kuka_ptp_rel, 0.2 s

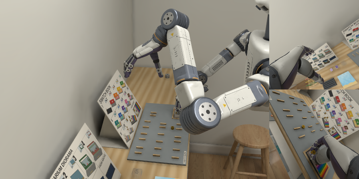R joints 2 78 -45 101 74 -16 -12, 402 -400 48, 0 0 -100, 87 49 0, 10, tips 14 34 123, 24 57 125, 6 60 125, -10 42 56, -22 41 51. L joints 81 45 -36 111 65 -115 46, 518 248 548, 0 0 -100, -100 0 0, 96, tips 15 12 123, 21 -106 124, 4 -106 125, -13 -107 122, -28 -104 102. Torso joints 831. Base. Camera 329 1364 1015, 18 -89 -42, -98 -19 -2

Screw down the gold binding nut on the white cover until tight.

R: PTP_REL {A1 -12.80, A2 -4.25, A3 14.99, A4 3.20, A5 -23.79, A6 -5.71, A7 26.02}
R: GRIP(0.0)
R: SET_ring({ring_x -0.9, ring_y 0.9, ring_z -0.8})
L: PTP_REL {A1 -0.31, A2 0.23, A3 0.11, A4 0.30, A5 0.03, A6 0.16, A7 0.05}
SET_torso({t1 1.7})
